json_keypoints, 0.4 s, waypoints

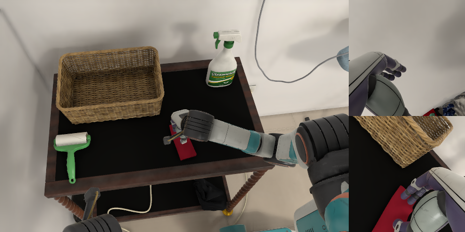R 285 -428 59, -2 11 -99, 18 -98 -11, 36, tips 14 22 122, 24 73 123, 6 73 123, -8 31 78, -18 32 70. L 593 -83 274, 0 0 -100, -100 0 0, 93, tips 15 10 122, 21 -103 119, 4 -105 123, -13 -106 119, -28 -102 98. Camera 386 0 943, -9 -49 -87, -99 14 3
{"right": {"points": [287.5, -441.1, 178.5, 280.5, -401.0, 62.2, 290.3, -455.9, 56.2], "thumb": [14.4, 21.7, 122.0], "index": [23.7, 72.8, 122.9], "middle": [6.2, 72.9, 122.9], "ring": [-8.4, 31.1, 78.1], "little": [-18.1, 31.9, 70.3]}, "left": {"points": [593.6, -82.7, 393.7, 536.9, -82.8, 273.7, 650.0, -82.6, 273.6], "thumb": [15.0, 9.7, 122.0], "index": [21.2, -103.4, 119.0], "middle": [4.0, -105.0, 122.9], "ring": [-12.5, -105.6, 119.4], "little": [-28.4, -101.5, 98.4]}}

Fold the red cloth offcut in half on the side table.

{"right": {"points": [284.7, -427.9, 136.8, 279.3, -399.1, 17.1, 289.9, -454.5, 16.5], "thumb": [14.5, 21.5, 122.0], "index": [23.9, 73.7, 122.8], "middle": [6.2, 72.8, 123.0], "ring": [-8.4, 31.0, 77.6], "little": [-17.9, 32.1, 71.4]}, "left": {"points": [593.5, -83.3, 393.3, 536.8, -83.3, 273.4, 649.9, -83.2, 273.2]}}
